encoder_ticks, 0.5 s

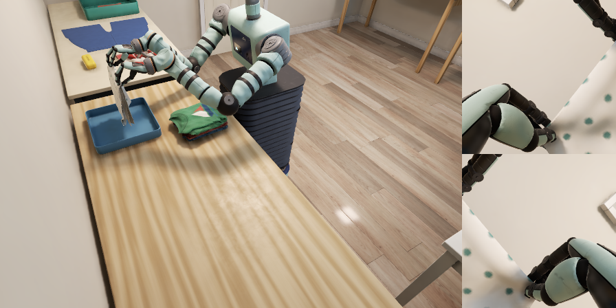R joints 58 -3 -1 94 2 -69 30, 698 -76 272, 71 -1 -70, 70 10 71, 0, tips 10 29 105, 17 41 105, 3 43 105. L joints 68 32 -35 95 21 -75 70, 700 81 271, 71 -1 -71, -70 13 -70, 0, tips 14 -29 105, 18 -42 105, 2 -41 105. Torso joints 207. Base. Camera 789 1158 851, -34 -63 -69, -89 46 1
2712,2015,2039,3113,2068,1262,2385,0,10,29,105,17,41,105,3,43,105,2823,2409,1645,3124,2284,1199,2849,0,14,-29,105,18,-42,105,2,-41,105,207,0,0,2048

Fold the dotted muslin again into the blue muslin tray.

2712,2007,2045,3110,2058,1268,2378,0,15,53,95,16,27,99,4,36,102,2809,2391,1665,3121,2262,1204,2831,0,15,-52,95,16,-27,98,4,-34,102,208,0,0,2048
